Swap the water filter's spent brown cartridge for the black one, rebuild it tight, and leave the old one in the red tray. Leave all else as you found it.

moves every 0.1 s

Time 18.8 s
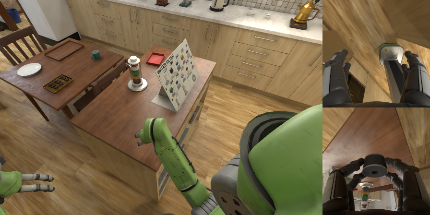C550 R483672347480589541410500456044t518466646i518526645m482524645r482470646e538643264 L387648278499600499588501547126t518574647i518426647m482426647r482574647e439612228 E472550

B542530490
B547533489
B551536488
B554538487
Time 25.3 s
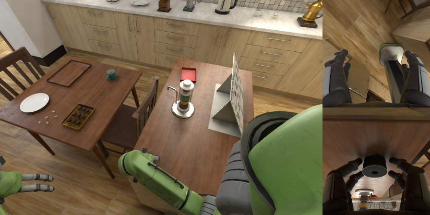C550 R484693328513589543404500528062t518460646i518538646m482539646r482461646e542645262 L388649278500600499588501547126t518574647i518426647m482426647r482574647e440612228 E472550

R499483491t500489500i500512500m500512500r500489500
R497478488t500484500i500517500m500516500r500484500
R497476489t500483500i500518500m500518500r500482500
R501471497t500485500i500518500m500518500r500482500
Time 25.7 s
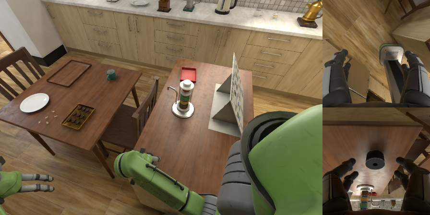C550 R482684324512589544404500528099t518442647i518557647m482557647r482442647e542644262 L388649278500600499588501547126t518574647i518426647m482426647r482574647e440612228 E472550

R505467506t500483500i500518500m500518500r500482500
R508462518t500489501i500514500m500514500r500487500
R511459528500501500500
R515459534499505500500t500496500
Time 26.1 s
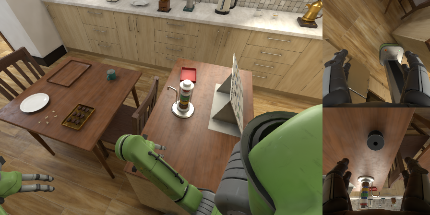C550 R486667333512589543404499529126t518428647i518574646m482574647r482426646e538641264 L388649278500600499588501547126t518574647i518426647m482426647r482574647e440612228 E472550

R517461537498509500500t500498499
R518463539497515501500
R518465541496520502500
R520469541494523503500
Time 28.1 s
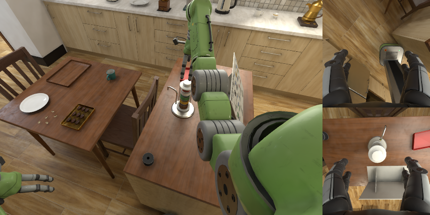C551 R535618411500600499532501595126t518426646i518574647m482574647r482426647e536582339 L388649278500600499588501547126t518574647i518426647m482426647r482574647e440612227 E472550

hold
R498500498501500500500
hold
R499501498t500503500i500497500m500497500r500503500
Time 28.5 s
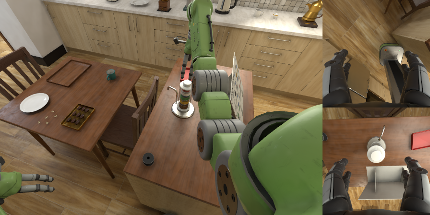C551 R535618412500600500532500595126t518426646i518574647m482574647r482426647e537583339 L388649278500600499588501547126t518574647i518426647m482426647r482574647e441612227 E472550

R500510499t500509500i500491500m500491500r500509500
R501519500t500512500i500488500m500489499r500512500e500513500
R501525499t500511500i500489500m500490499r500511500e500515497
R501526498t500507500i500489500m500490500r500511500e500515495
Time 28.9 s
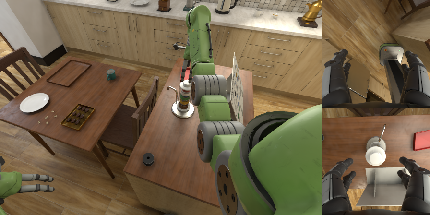C551 R535627412500600500532500595105t518440647i518561647m482561647r482440647e537587339 L388649278500600499588501547126t518574647i518426647m482426647r482574647e440612227 E472550

R501527497t500505500i500489500m500488500r500511500
R501525498t500505500i500489500m500488500r500511500
R500521498t500506500i500489500m500489500r500511500
R500515498t500507500i500489500m500488500r500511500
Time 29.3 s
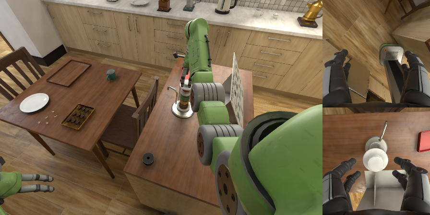C551 R535637412500600500532500595084t518447647i518547647m482547647r482453647e537594338 L388649278500600499588501547126t518574647i518426647m482426647r482574647e440612227 E472550

R500512498t500508500i500489500m500488500r500511500
R500509498t500508500i500489500m500488500r500512500
R500504498t500509500i500490500m500495500r500510500
Rt500509500i500495500m500495500r500505500
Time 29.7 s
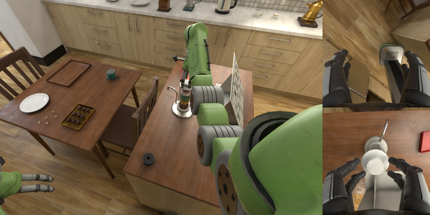C551 R535640412500600500532500595061t518457647i518535647m482536647r482466647e537597337 L388649278500600499588501547126t518574647i518426647m482426647r482574647e440612227 E472550

Rt500509500i500496500m500496500r500503500
Rt500503500i500494499m500494499r500506499
Rt500514497i500476494m500477494r500523494
Rt500504500i500499500m500499500r500500499
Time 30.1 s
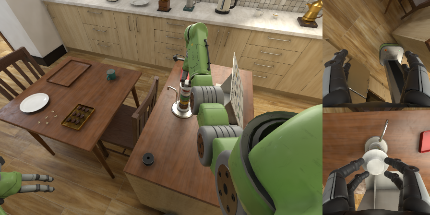C551 R535640412500600500532500595036t518469646i518521644m482522644r482478644e537597337 L388649278500600499588501547126t518574647i518426647m482426647r482574647e440612227 E472550

R499499497t500510498i500492498m500491498r500508498
Rt500497501i500513502m500511502r500488502
Rt500498501i500508501r500492502
R500498498
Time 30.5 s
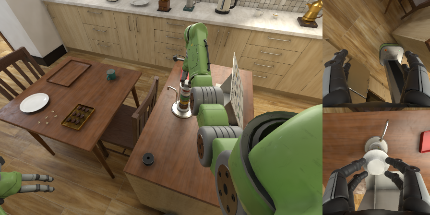C551 R535640412500600500532500595045t518469646i518530646m482530646r482469646e537597337 L388649278500600499588501547126t518574647i518426647m482426647r482574647e440612227 E472550

hold
Rm500501501
Rt500505500i500496501m500496501r500505500
R499498499i500496500
Rt500505500i500495500m500495500r500505500
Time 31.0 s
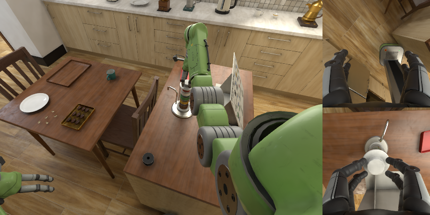C551 R535640412500600500532500595041t518472647i518529647m482529647r482471647e537597337 L388649278500600499588501547126t518574647i518426647m482426647r482574647e440612227 E472550

Rt500505500i500494500m500494500r500505500
Rt500505500m500494500r500505500
Rt500505500i500495500m500494500r500505500
Rt500505500i500495500m500494500r500505500
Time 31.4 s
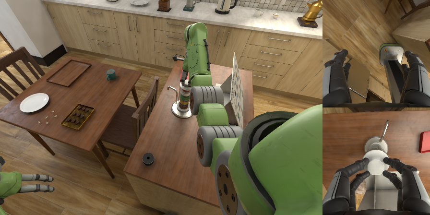C551 R535640412500600500532500595030t518477647i518523647m482523647r482477647e537597337 L388649278500600499588501547126t518574647i518426647m482426647r482574647e440612227 E472550

Rt500500499i500495500m500494500r500505500
Rt500499500i500495500m500494500r500506500
Rt500503499i500498499m500497499r500502499
Rt500514496i500485494m500485494r500516494
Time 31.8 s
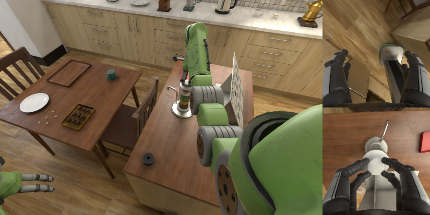C551 R535640412500600500532500595026t518478647i518520647m482519647r482479647e537597337 L388649278500600499588501547126t518574647i518426647m482426647r482574647e440612227 E472550

Rt500521492i500475489m500475488r500526488
Rt500522491i500473487m500472486r500529486
Ri500473487m500472486
Ri500472486m500472486r500529486
Rt499522490i500470485m500470485r500530485
Rt499524488i500467482m500467482r500534482
R500498498500494500500t499527487i500464480m500463479r500537479
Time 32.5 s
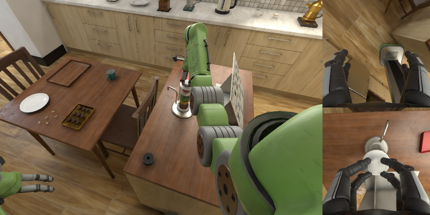C551 R535640412500600500532500595020t519481646i518518646m482517646r482481646e537597337 L388649278500600499588501547126t518574647i518426647m482426647r482574647e440612227 E472550

R499498498500483500500
R499498498500474500500m500464479
R499498498500471500500
R499498498500477500500
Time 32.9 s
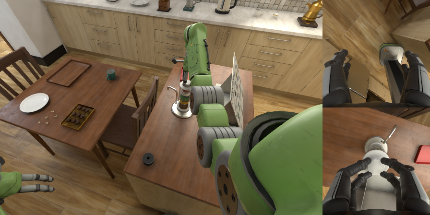C551 R535640412500600500501500600020t519482646i518518646m482517646r482482646e537596336 L388649278500600499588501547126t518574647i518426647m482426647r482574647e440612227 E472550

R499498498500488500500
hold
hold
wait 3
R499498497
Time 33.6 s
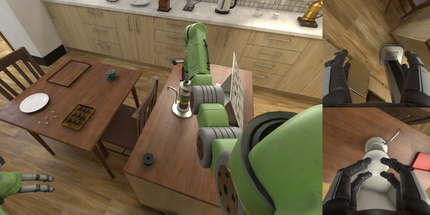C551 R535640412500600500491500600020t519482646i518518646m482517646r482482646e537596336 L388649278500600499588501547126t518574647i518426647m482426647r482574647e440612227 E472550

hold
hold
hold
R499497498500477500500
R499497498500454500500
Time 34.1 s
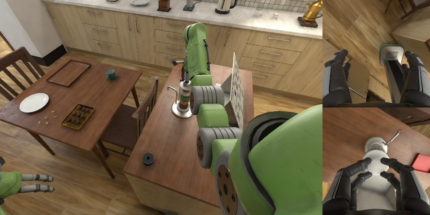C551 R535640411500600500480500598020t519482646i518518646m482517646r482482646e537596336 L388649278500600499588501547126t518574647i518426647m482426647r482574647e440612227 E472550

R499497498500444500500
R499498498500444500500
R499498497500444500500
R499498497500443500500
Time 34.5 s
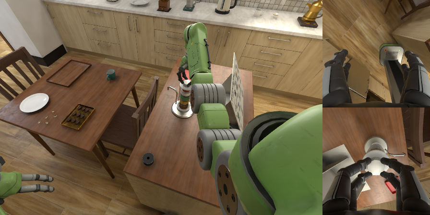C551 R535640411500600500415500552020t519482646i518518646m482517646r482482646e537593335 L388649278500600499588501547126t518574647i518426647m482426647r482574647e440612227 E472550

R499498498500444500500
R500498498500444500500
R500497498500444500500i501464479m501464479r501537479
R500497498500444500500i501464479m501464479r501537479
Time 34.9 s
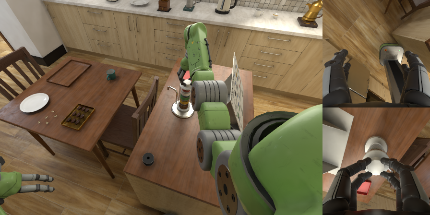C551 R535640411499600499404499474019t519482646i518518646m482517646r482482646e537589335 L388649278500600499588501547126t518574647i518426647m482426647r482574647e440612227 E472550

R500497498501444500500i501464479m501464479r501537479
R500497498501444500500i501463480m501464479r501537480e499495500
R500497498500444500500i501464480m501464479r501537480
R500497499500444499500i501464480m501464479r501537480e499498502
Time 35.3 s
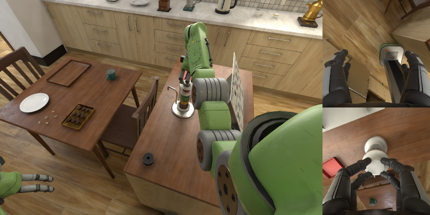C551 R535640411500600499453499412019t519482646i518518646m482517646r482482646e537586335 L388649278500600499588501547126t518574647i518426647m482426647r482574647e440612227 E472550

R500497499501444500500i501463479m501464478r501537479e499501501
R500498499501444500500t498525488i501463480m501463479r501536480e500500500
R501498499500444500500i502463480m502463479r502536480e500501502
R501498499500444500500i502463480m502463479r502536480
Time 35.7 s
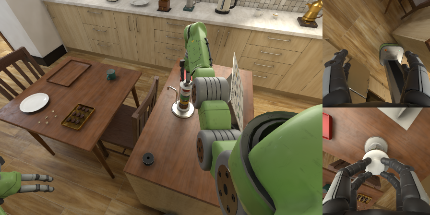C550 R535639412500600499533499405019t519482646i518518646m482517646r482482646e537586335 L388648278500600499588501547126t518574647i518426647m482426647r482574647e440611227 E472550

R501498500501444500500i502463479m502463478r502536479e500500501
R501498500501444500500i502463479m502463478r502536479e500502501
R500498499501444500500i502463479m502463478r502536479
R500498500500443500500i502463479m502463478r502536479e500500501 Le499499501
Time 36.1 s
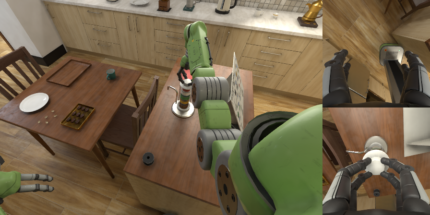C550 R535639412501600500591499459019t519482646i518518646m482517646r482482646e537585335 L388648278500600499588501547126t518574647i518426647m482426647r482574647e440611227 E472550

R500498500500444500500i502463479m502463478r502536479
R500498500500448500500i502463479m502463478r502536479e500501501
R500498499501466501500i502464479m502463478r502536479
Ri502464479m502463478r502536479
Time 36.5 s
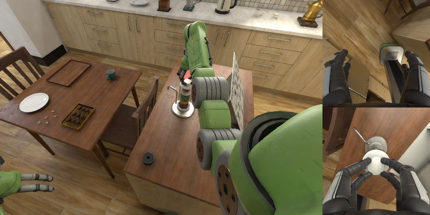C550 R535639412500600500596500527019t519482646i518518646m482517646r482482646e537586335 L388648278500600499588501547126t518574647i518426647m482426647r482574647e440611227 E472550

R500498499500498500500i502463479m502463478r502536479
Ri502463479m502463478r502536479
Ri502463479m502463478r502536479
Rt499519491i502471486m502471485r502529486
Rt500507498i501489497m501489497r501510497
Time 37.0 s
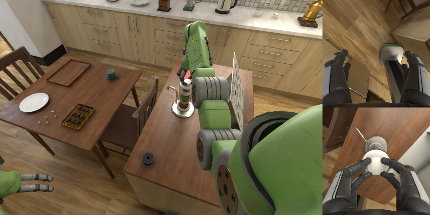C551 R535639412501600500596499529020t519482646i518518646m482517646r482482646e537586335 L388648278500600499588501547126t518574647i518426647m482426647r482574647e440611227 E472550

R500498499500502500500t500499500i500501500m500501500r500499500
Rt500499500i500501500m500501500r500499500
R500498499500502500500t500499500i500502500m500502500r500499500
Rt500499500i500502500m500502500r500499500
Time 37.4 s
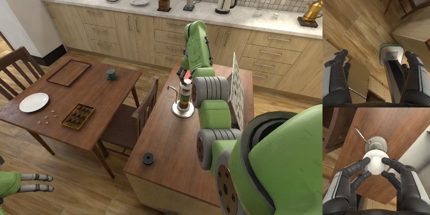C551 R535639412501600500596499527025t520479646i518520646m482520647r482479646e537586335 L388648278500600499588501547126t518574647i518426647m482426647r482574647e440611227 E472550

R500498498501502500500t499495500i500506500m500507500r500495500
Rt499487500i500513500m500514500r500487500
R499499498500505501500t499485500i500514500m500516499r500483499
R499500498500523501500t499491500i500509500m500510500r500489500
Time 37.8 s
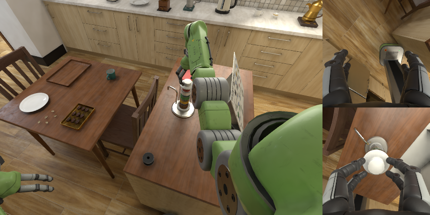C551 R535638412500600500598500521050t519466646i518533646m482533646r482466646e537586335 L388648278500600499588501547126t518574647i518426647m482426647r482574647e440611227 E472550

R499500498500542500500i500504500m500504500r500496500
R499500498500552500500
R500499499500554500500r500501500
R500499499500554500500
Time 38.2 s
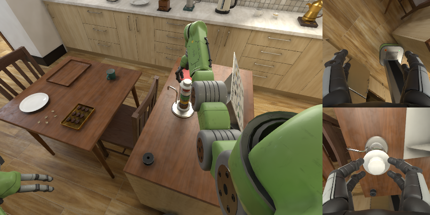C551 R535638412500600500586500449053t518465646i518534646m482535647r482464646e537590335 L388648278500600499588501547126t518574647i518426647m482426647r482574647e440611227 E472550

R500498499500554500500
R500499498500553500500
R500500498500553500500
R500500498500554500500
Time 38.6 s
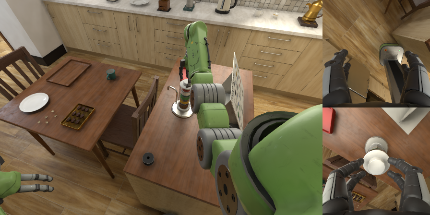C551 R535639412500600500525500403053t518465646i518534646m482535647r482464646e537593336 L388648278500600499588501547126t518574647i518426647m482426647r482574647e440611227 E472550

R500499498500553500500
R500499498500553500500
R500499498500554500500
R500499498500554500500
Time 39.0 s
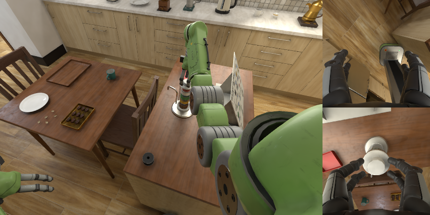C551 R535639411500600500449500414053t518465646i518534646m482535647r482464646e537596337 L388648278500600499588501547126t518574647i518426647m482426647r482574647e440611227 E472550

R500499499500553500500
R501499499500553500500
R500498498500553500500
R500498498500553500500
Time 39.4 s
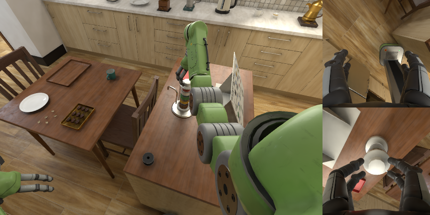C551 R535639411500600500403500474053t518465646i518534646m482535647r482464646e537599338 L388648278500600499588501547126t518574647i518426647m482426647r482574647e440611227 E472550

R499499498500553500500
R499499498500553500500
R499499497500553500500
R500498498500554500500
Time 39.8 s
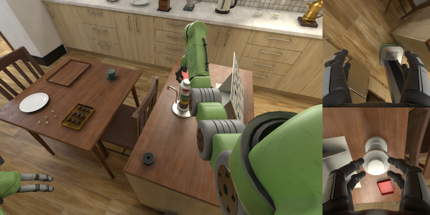C551 R535639411500600500413500550053t518465646i518534646m482535647r482464646e537600338 L388648278500600499588501547126t518574647i518426647m482426647r482574647e440611227 E472550

R500498498500554500500
R500499498500553500500
R500499498501553500500
R500499498501553500500
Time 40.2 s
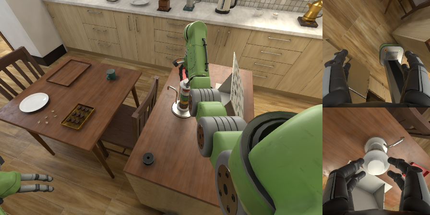C551 R535639412500600500474500596053t518465646i518534646m482535647r482464646e537601339 L388648278500600499588501547126t518574647i518426647m482426647r482574647e440611227 E472550

R500499498500554500500
R500499498500553500500
R501499498500550500500
R501498498501532500500
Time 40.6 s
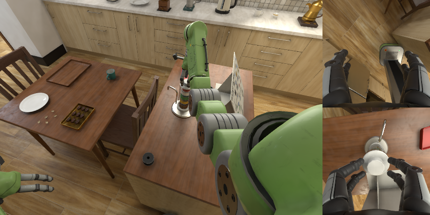C551 R535639412500600500545500589053t518465646i518534646m482535647r482464646e537602339 L388648278500600499588501547126t518574647i518426647m482426647r482574647e440611227 E472550

hold
R500499497500502500500
hold
Rt500502500i500497500m500497500r500503500
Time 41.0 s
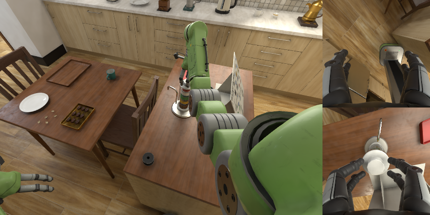C551 R535639412500600500549500587053t518465646i518534646m482535647r482464646e537602339 L388648278500600499588501547126t518574647i518426647m482426647r482574647e440611227 E472550

Rt500505500i500495500m500495500r500505500
Rm500495500
Rt500505500i500495500m500495500r500505500
Rt500505500i500495500m500495500r500505500
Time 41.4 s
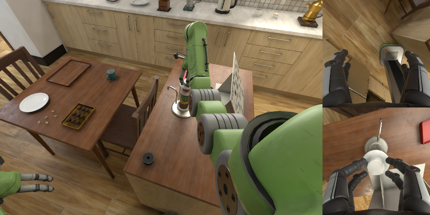C551 R535639412500600500549500587042t518471646i518529646m482530647r482470646e537602339 L388648278500600499588501547126t518574647i518426647m482426647r482574647e440611227 E472550

Rt500505500i500495500m500495500r500505500
Rt500505500i500495500m500495500r500505500
Rt500505500i500495500m500495500r500505500
Rt500505500i500495500m500495500r500505500
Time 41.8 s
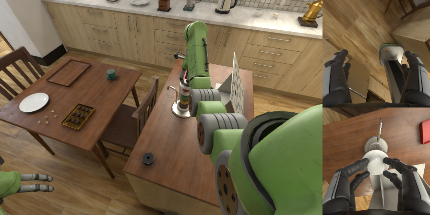C551 R535639412500600500549500587030t518477646i518523646m482524647r482476646e537602339 L388648278500600499588501547126t518574647i518426647m482426647r482574647e440611227 E472550

Rt500505500i500495500m500495500r500505500
Rt500499500i500495500m500495500r500505500
Ri500495500m500495500r500499500
R500499498500496500500t500506498i500494498m500493498r500506498
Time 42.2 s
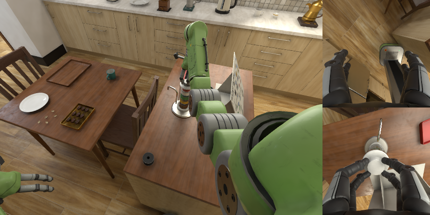C551 R535639412500600500548500588027t518477647i518520647m482520647r482477647e537602339 L388648278500600499588501547126t518574647i518426647m482426647r482574647e440611227 E472550

R499499498500477500500t500517494i500480491m500479491r500521491
R499499498500457500500t500522491i500472486m500472486r500531486
R499498498500447500500t500520492r500529488
R500498498500445500500t500522491i500470485m500470485r500531486
